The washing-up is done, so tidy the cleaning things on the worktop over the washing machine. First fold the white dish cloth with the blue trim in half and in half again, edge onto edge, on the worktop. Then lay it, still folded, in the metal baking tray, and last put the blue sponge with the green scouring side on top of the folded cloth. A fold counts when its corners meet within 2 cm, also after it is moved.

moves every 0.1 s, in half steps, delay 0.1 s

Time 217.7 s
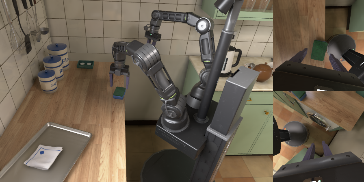C536 R532668604487598488426499567030e608598561 L483694526500600500598500482090e517601453

L501542498500498500469
L502538500
L502530500
L502516500
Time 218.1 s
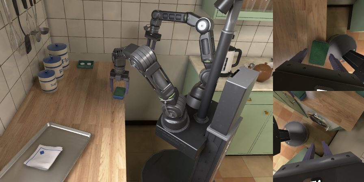C536 R532668604487598488426499567030e608598561 L483704526500600499599500483084e513604454

hold
hold
hold
hold
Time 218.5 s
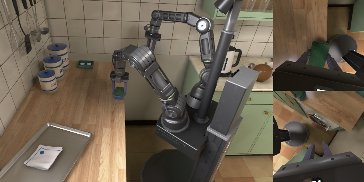C536 R532668604487598488426499567030e608598561 L483706526500600500599500483062e512604454

L501500498500500500497
hold
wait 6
L502500500500500500497
L502498500500500500497
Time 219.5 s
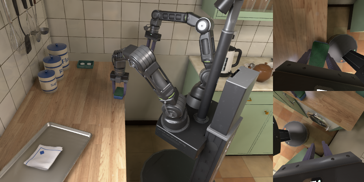C536 R532668604487598488426499567030e608598561 L483706526500600499599500483058e512604454

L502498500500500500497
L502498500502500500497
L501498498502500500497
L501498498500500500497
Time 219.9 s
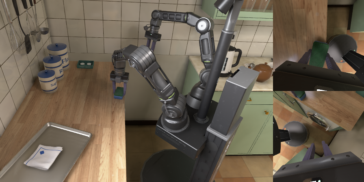C536 R532668604487598488426499567030e608598561 L483706526500600500599500483056e512604454

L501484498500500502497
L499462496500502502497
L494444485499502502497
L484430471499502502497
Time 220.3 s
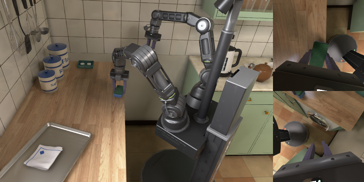C536 R532668604487598488426499567030e608598561 L483700525499600500598501482053e514603453

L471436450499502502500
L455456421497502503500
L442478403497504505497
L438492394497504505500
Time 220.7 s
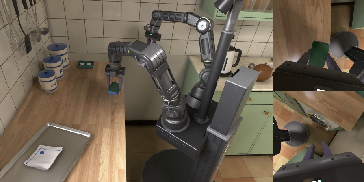C536 R532668604487598488426499567030e608598561 L474689512497600499598503480060e522599447

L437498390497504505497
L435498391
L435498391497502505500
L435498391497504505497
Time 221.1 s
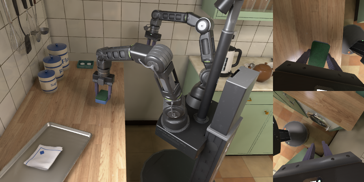C536 R532668604487598488426499567030e608598561 L458688485493600498597506478064e529597440

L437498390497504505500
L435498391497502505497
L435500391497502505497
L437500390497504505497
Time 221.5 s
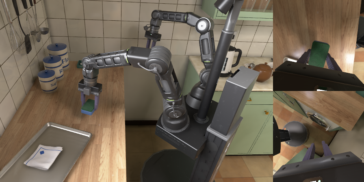C536 R532668604487598488426499567030e608598561 L445688464491600497597508475061e528598439

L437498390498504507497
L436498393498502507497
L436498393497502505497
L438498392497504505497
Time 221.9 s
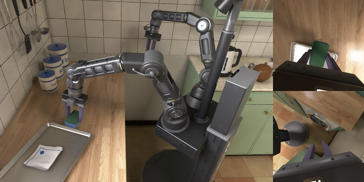C536 R532668604487598488426499567030e608598561 L430689441488599496596511473058e522601436

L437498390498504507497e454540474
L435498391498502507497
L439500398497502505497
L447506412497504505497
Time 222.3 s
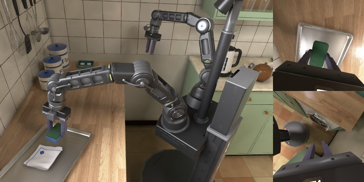C536 R532668604487598488426499567030e608598561 L415689417485599495595513470055e511610431

L459514430499502504497
L471522452499500504497
L482530470499500502497
L489536482499500502497
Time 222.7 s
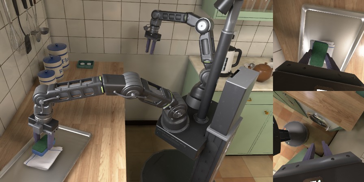C536 R532668604487598488426499567030e608598561 L406693403483598494594515469053e501622427

L495538489500500502527
L498536492
L499526496
L501510498
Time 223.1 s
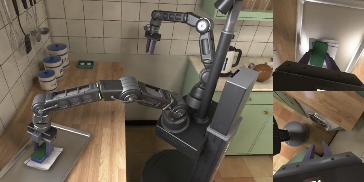C536 R532668604487598488426499567030e608598561 L405701400482598495594515469058e499626425

L504500499498500500500
hold
hold
hold
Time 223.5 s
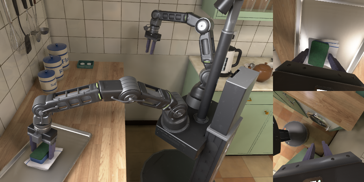C536 R532668604487598488426499567030e608598561 L405702400482598494594515469080e499626425

hold
hold
hold
L503496503
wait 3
L507476502
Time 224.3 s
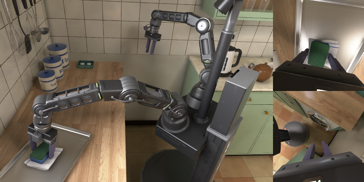C536 R532668604487598488426499567030e608598561 L405702400482598494594515469080e499626426

L511454503
L516440506
L522438507500500500530
L536438513
